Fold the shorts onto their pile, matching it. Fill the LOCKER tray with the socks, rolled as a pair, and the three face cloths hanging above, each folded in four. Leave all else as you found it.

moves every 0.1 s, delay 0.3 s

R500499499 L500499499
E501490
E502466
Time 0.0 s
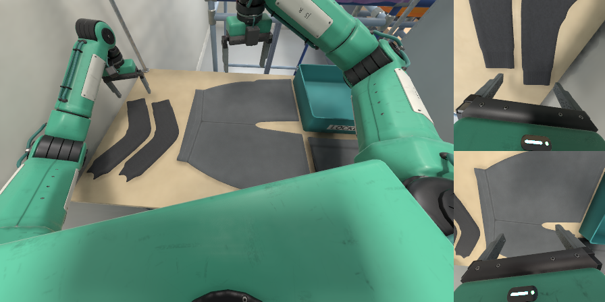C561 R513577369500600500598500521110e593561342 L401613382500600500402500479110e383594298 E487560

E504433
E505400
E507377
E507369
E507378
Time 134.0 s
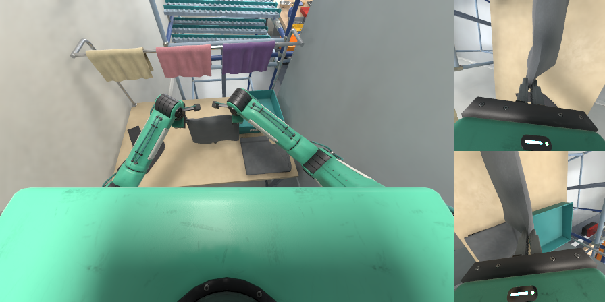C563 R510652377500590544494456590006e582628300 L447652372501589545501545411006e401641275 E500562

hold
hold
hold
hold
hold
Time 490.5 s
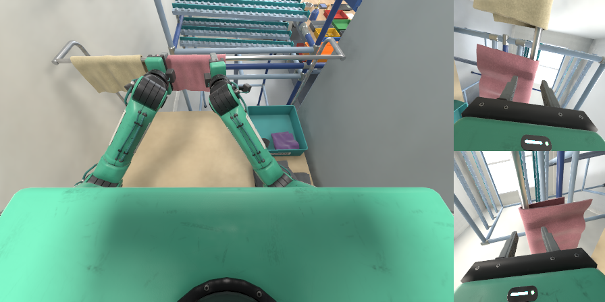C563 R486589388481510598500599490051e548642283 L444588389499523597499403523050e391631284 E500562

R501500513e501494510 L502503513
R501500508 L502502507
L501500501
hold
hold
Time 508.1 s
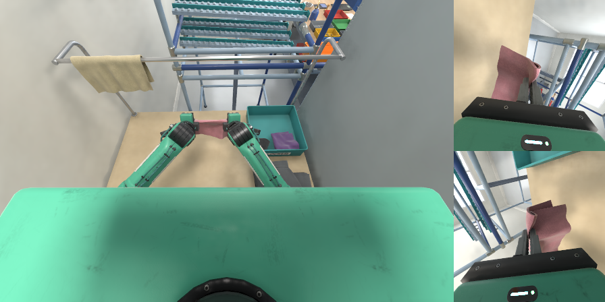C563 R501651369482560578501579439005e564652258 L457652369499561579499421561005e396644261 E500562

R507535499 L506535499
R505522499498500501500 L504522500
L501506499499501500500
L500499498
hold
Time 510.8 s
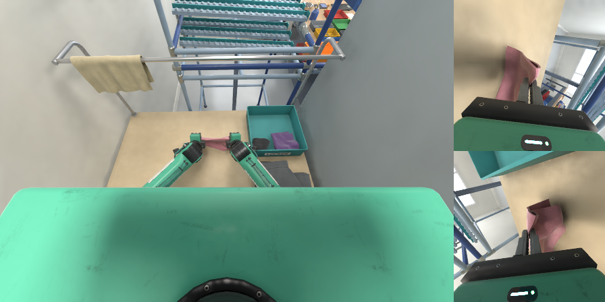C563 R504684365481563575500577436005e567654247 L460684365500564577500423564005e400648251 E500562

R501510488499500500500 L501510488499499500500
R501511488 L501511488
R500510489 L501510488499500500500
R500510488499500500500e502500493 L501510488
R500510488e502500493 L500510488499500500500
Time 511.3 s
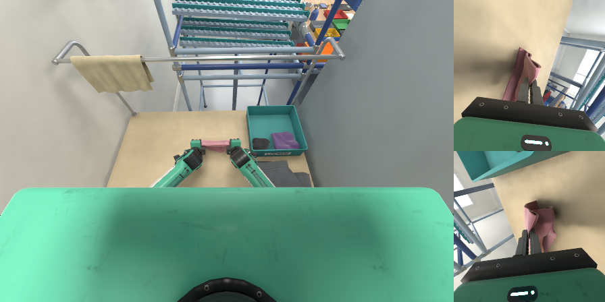C563 R504690359481564574500576435005e567655241 L460690359499565576499424565005e400648246 E500562

R501510488499500500500e501500492 L500510488
R501510488e501500491 L500510488
R501511487e501500491 L500510487499500500500
R501511487499500500500 L501510488
R501510488 L501510489
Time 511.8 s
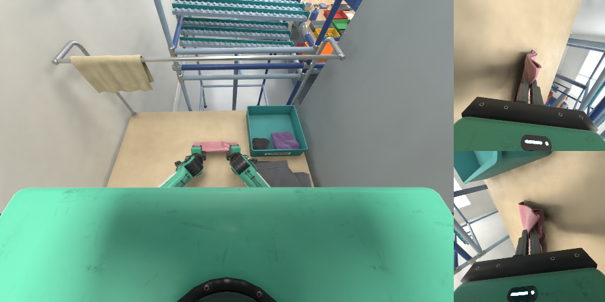C563 R504695354482565574500575434005e568655237 L460695353499566575499425566005e400649242 E500562

R501509489 L501509489
R501508490 L500508490
R501507490 L500508491
R501507490 L501508490
R501508491 L501508490
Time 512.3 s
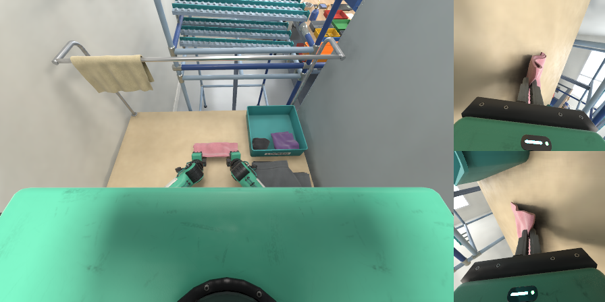C563 R504701348482566573501575433005e568655231 L460701347499567575499425567005e401649237 E500562

R500508492 L501507492
R500505494 L500504495
hold
hold
L501499499
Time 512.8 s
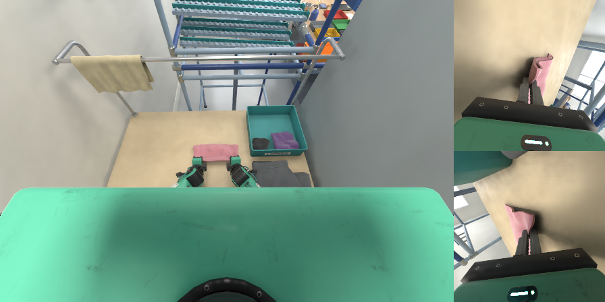C563 R504706343481565573501575433005e567654227 L460706343499566575499425566005e401649233 E500562

R500499499 L501499498
R500498495e504500499 L501498494
R500497491e504499495 L500496491
R501496489e503499492 L500495489
R501496488e502499491 L500496489
R501498488e502498491 L500498488
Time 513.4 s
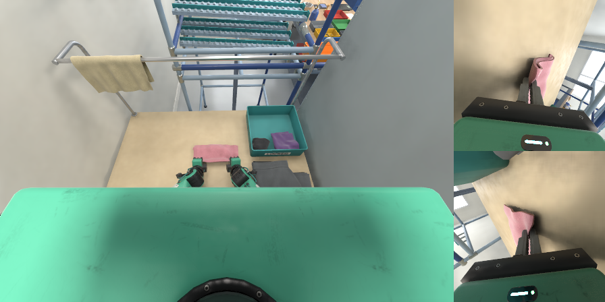C563 R504706342481566573500575433005e567654226 L461707341499567575499425567005e401649232 E500562

R501499488e501498491 L500500487
R501500488e501498490 L501500487
R501501487e501499490 L501500487
R501501487e501498490 L500501487
R500501487e500498489 L500501487
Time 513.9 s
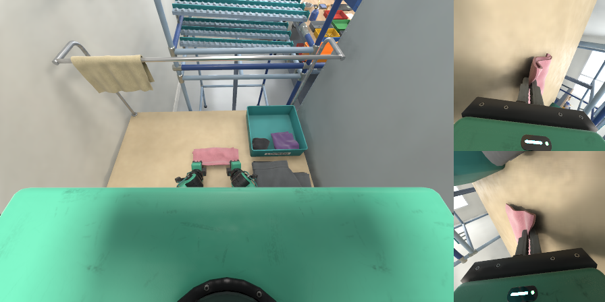C563 R504705336482566573501575433005e568654221 L460706335499567575499425567005e400648227 E500562

R500500487e500498490 L501501487
R501500488 L501500489
R501500492 L500500493
hold
hold
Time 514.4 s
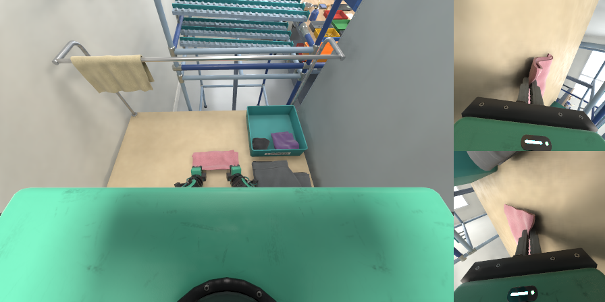C563 R504706329482566573500575433005e568652215 L461706329499567575499425567005e399647222 E500562

hold
hold
R500491505501500500500 L500490505501500501500
R500482511502500500500 L500481510502500501500
R500478514503500500500 L500478513502500500500
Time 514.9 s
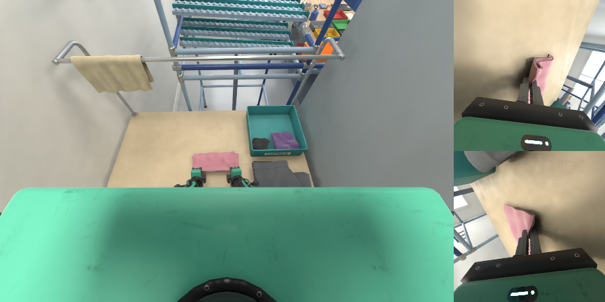C563 R505706328482566573501575433005e568652214 L460706327499567575499425567005e399647221 E500562

R501477514503500500500e503502509 L501478514503500500500
R501477513503500500500e504502510 L501478514503500500500
R500478513503500500500e502501510 L501477514504500500500
R500479513504500500500e500501509 L501479513504500500500
R500480513505500500500e499501508 L500480513505500500500
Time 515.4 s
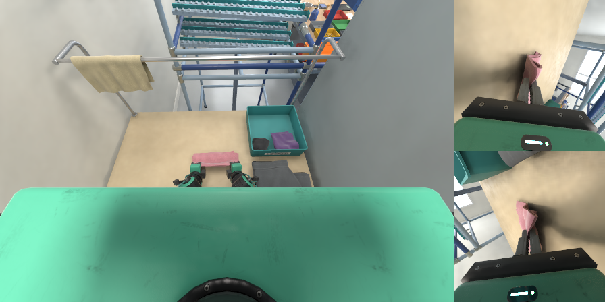C563 R505698333482563576501577436005e569653217 L460698333499564577500423564005e398647224 E500562

R500481513505500500500e499502508 L500480513505500500500
R500480514505500501500 L500480513505500500500
R500480514505500501500 L500481514505500500500
R500480513505500500500 L500481514506500500500
R500481513506500500500 L500480514506500500500
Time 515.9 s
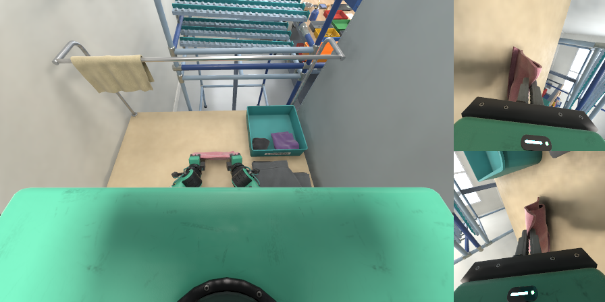C563 R505688340482558579501581441005e569654221 L460688340499559581499419559005e398647228 E500562

R500482514506500500500 L500481514505500500500
R500486518505500500500e499501516 L500486518504500500500
R500492523504500500500e499501521 L500492523504500500500
R500495525504500500500e497501521 L500495525504500500500
R500496525504500500500 L500495525504500500500
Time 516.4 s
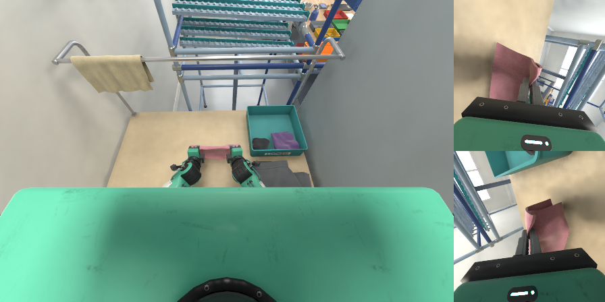C563 R504677349481549585501586450005e568654226 L460677348499550586499414550005e398648232 E500562

R500495524503500500500 L500495524504500501500
R499494524503500500500 L500495524504500500500
R500494524504500500500 L500494525504500500500
R501496523504500500500e497500519 L500495523504500500500
R500497514e500500514 L500497514
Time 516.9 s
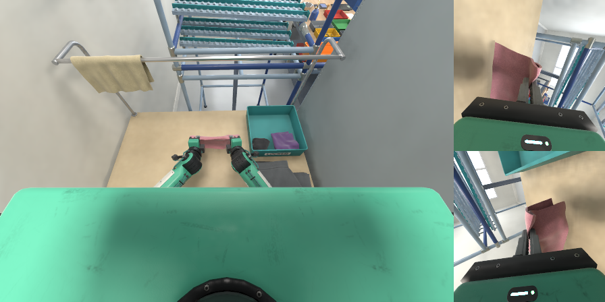C563 R504674362482544588501589455005e566655236 L460674362499545589500411545005e401649241 E500562

L500498504
hold
hold
R501499499
hold
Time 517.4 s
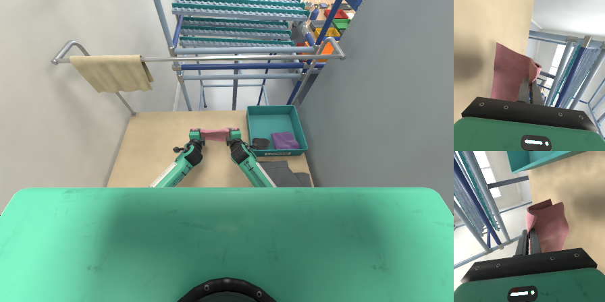C563 R504673371482540590501591459005e564655243 L460673371499541591499409541005e403649247 E500562

hold
R501500500
L500499499
R501499499
hold
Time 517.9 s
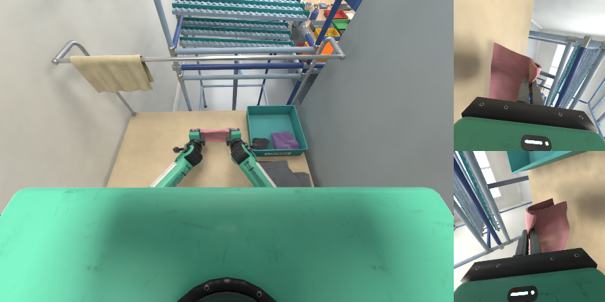C563 R504673371482540590501591459005e564655244 L460673371499541591499409541005e403649247 E500562

hold
hold
hold
hold
hold
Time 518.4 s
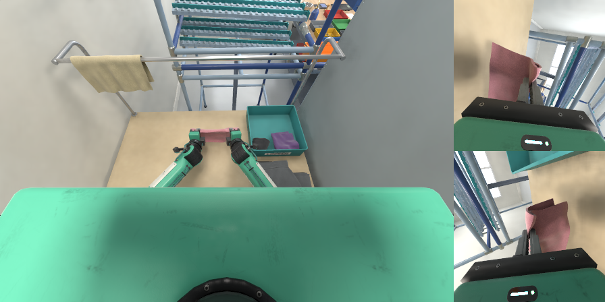C563 R504673371482540590501591459005e565655244 L460673371499541591499409541005e403649248 E500562

hold
hold
hold
L501499499
hold
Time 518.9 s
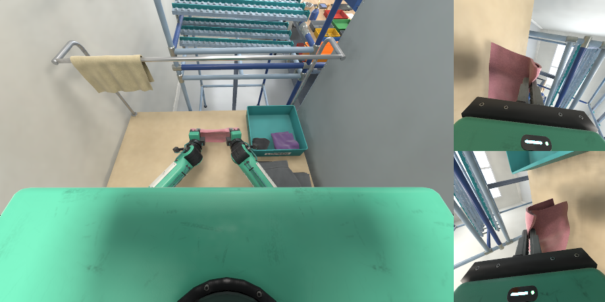C563 R504673371482540590501591459005e565655244 L460673371499541591499409541005e403649248 E500562

hold
hold
hold
hold
hold
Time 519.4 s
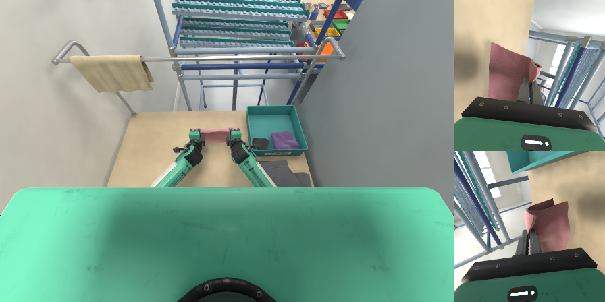C563 R504673371482540590501591459005e565655244 L460673371499541591499409541005e404649248 E500562

hold
hold
hold
hold
hold
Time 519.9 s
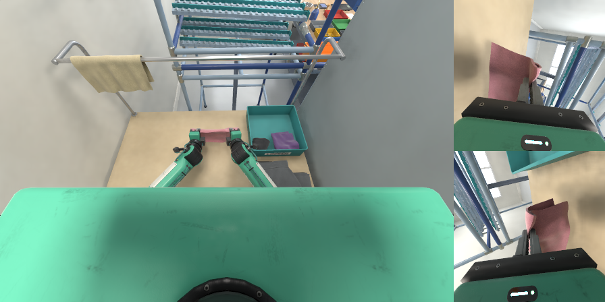C563 R504673371482540590501591459005e565655244 L460673371499541591499409541005e404649248 E500562

R501516472499500500500 L501515472499500500500
R502533444497500500500e500500449 L502532444496500500500
R502538431495500500500e502498442 L502537431494500500500
R502536435492500500500e503495451 L501536434493500500500
R502537447489500500500e504495464 L501537446490500500500
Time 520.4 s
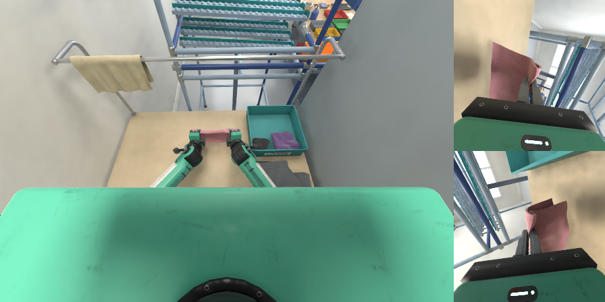C563 R504676367481541589501591458005e564655239 L460676367499542591499409542005e403649243 E500562

R501534459489500500500e505495477 L501534459489500500500
R501530469489500500500e506497487 L501530469489500500500
R501524476490500500500e506498494 L501524475490500500500
R501519482491500500500 L501519481491500500500
R500515487493500500500 L501515487492500500500
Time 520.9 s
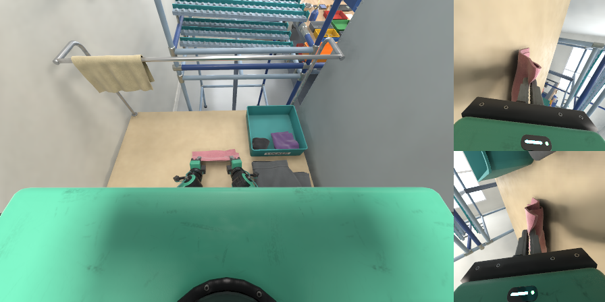C563 R505696338481554582501584445005e566653216 L460695337499555584499416555005e401648223 E500562

R500511491495500500500 L501511492
R500507494 L500507495
L500503497499500500500
hold
hold
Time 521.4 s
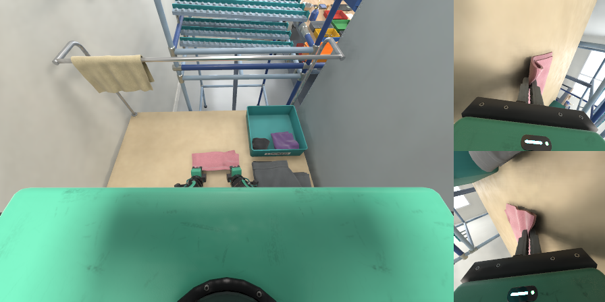C563 R505706328482565574500575434005e568652214 L461706328499566575499425566005e400647220 E500562

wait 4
R500499498
hold
hold
hold
R500498501500500500514
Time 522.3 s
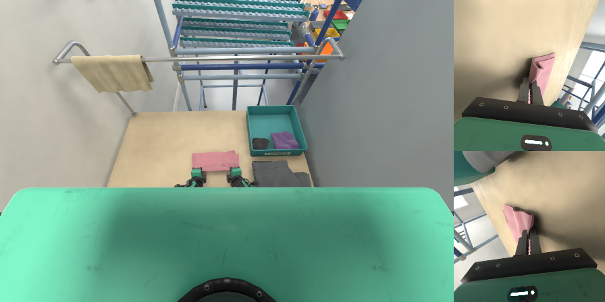C563 R505706328482565573500575433005e568652213 L461707327499567575499425567005e400647220 E500562

R500496502500500500513
hold
hold
hold
hold
R501498493
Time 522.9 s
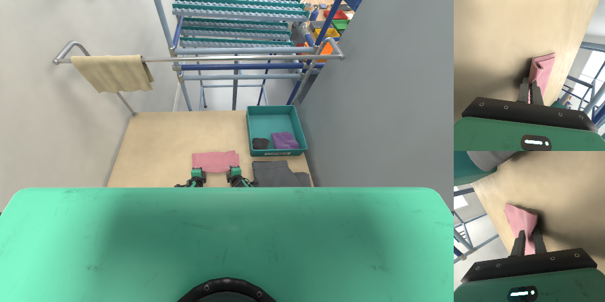C563 R504706328482566573500575433018e567652214 L461707327499567575499425567005e400647220 E500562

R502498487
R502498485e504497489
R502498485
R503498485
R502498487
R501498492
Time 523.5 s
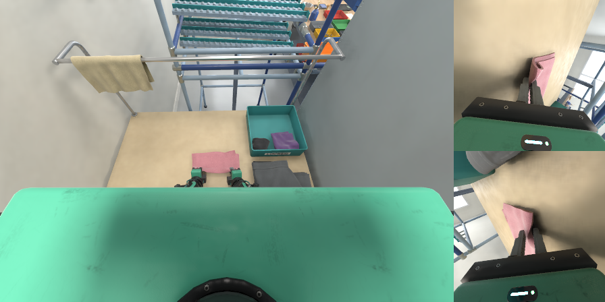C563 R505705324482566573500575433018e568651210 L461707327499567575499425567005e400647220 E500562

hold
hold
hold
R504490505494501498482
R507481510488503497500
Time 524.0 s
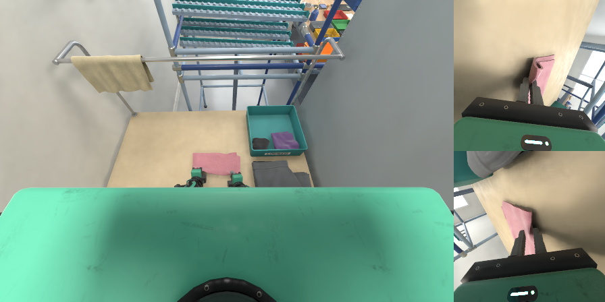C563 R505705319482566573500575433018e569650205 L461707327499567575499425567005e400647220 E500562

R508477511486503496500e501507526
R507479512486503496500e496507528
R507487518486503496500e490508535
R507497525485502496500
R507502529484502496500
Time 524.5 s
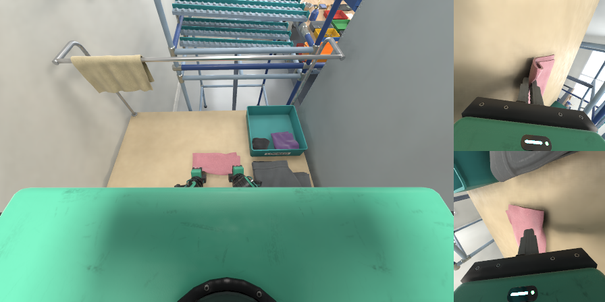C563 R508697323487577562501563422000e570652212 L461707327499567575499425567005e400647220 E500562

R507503529484502495500
R507503528485502495500
R507502526486502496500e486498546
R504500516491501498500
hold
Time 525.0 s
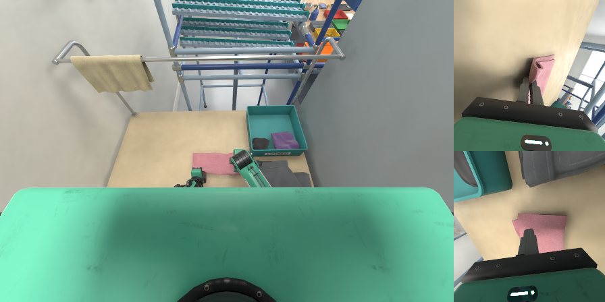C563 R512697337496592538501538408000e562655234 L461706327499567575499425567005e400647220 E500562

hold
hold
hold
hold
R504508502494500499500
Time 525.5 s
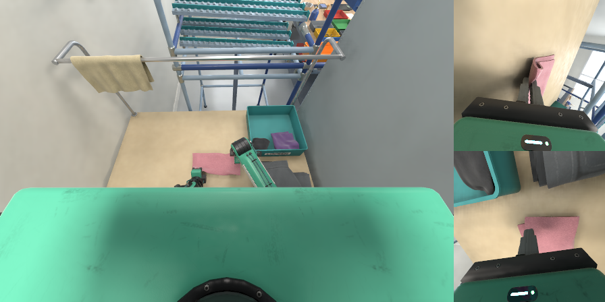C563 R513697343499596528501528404000e559654247 L461706327499567575499425567005e400647220 E500562

R508516505487500499500
R509518507485500500500
R508516506486500500500
R506509502492500500500
R502501500497500500500
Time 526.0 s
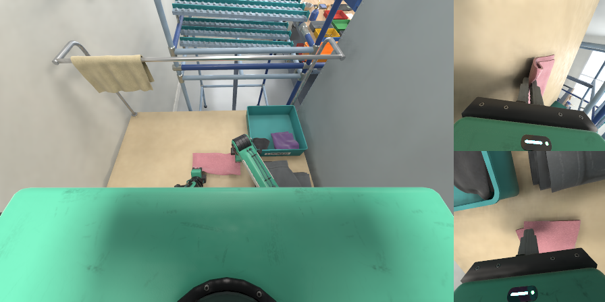C563 R515702345500599516501516401000e557654252 L461706327499567575499425567005e400647220 E500562

hold
hold
hold
R501504500
R501507499
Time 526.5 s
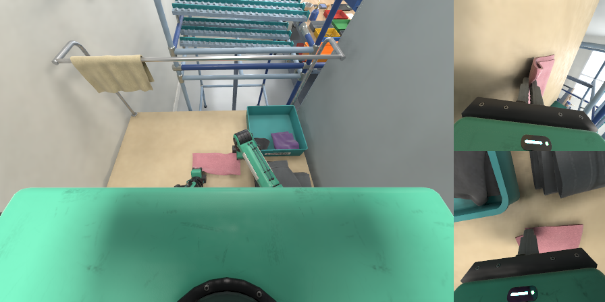C563 R517705346500600505501505400000e556652258 L461706327499567575499425567005e400647220 E500562

R500508499
R500507499
hold
R501502499
hold
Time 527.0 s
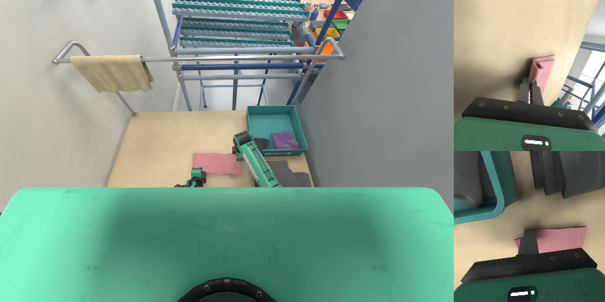C563 R517708346500600505501505400000e555652258 L461706327499567575499425567005e400647220 E500562

hold
R500502502
R500502504
R500502505
R500502505
R500502506
R501502506
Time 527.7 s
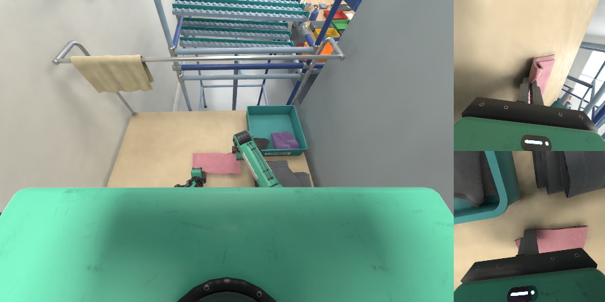C563 R517709347500600505501505400000e555652260 L461706327499567575499425567005e400647220 E500562

R501502505
R501502505
R500502505
R500502505
R501502503
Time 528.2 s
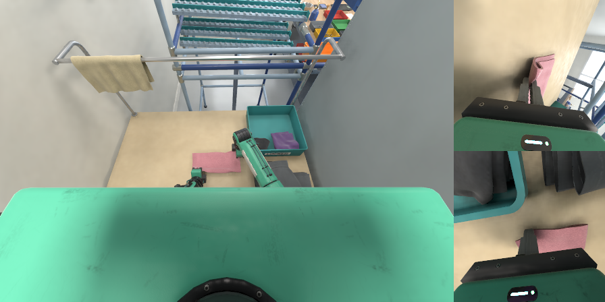C563 R517709350500600505501505400000e554651263 L461706327499567575499425567005e400647220 E500562

hold
hold
R500498499e504500501 L500498500500500500514
R499492498 L500496502500500500513
R499486497
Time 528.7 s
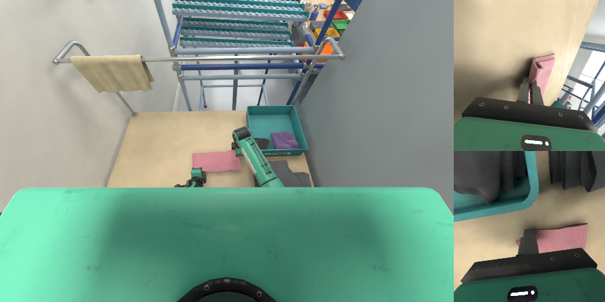C563 R516709353500600505501505400000e553651265 L461706327499567575499425567005e400647220 E500562

R499482496
R499487497
hold
R501499499
R501499500
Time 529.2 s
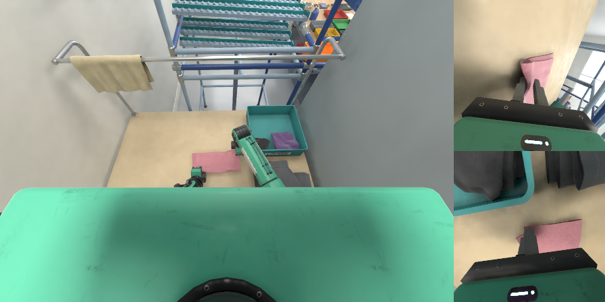C563 R516703351500600505501505400000e554651264 L461705327500567575499425567018e400647220 E500562

hold
hold
hold
hold
L500499494
